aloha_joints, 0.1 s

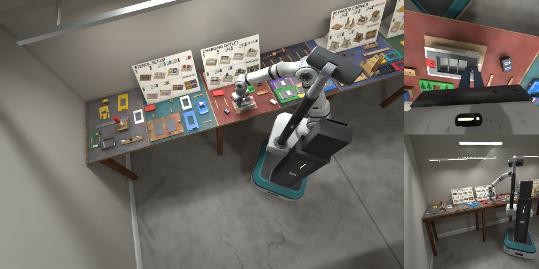R joints -88 23 108 0 49 -145, 81 496 49, 1 1 -100, -80 60 0, 8. Torso joints 372. Base. Camera -715 314 1226, 36 25 -90, 40 -91 -9
[-1.531, 0.402, 1.885, -0.007, 0.848, -2.538, 0.07, 0.372, 0.000, 0.000, 0.000]

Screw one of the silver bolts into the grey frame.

[-1.532, 0.404, 1.882, -0.009, 0.854, -2.007, 0.00, 0.372, 0.000, 0.000, 0.000]
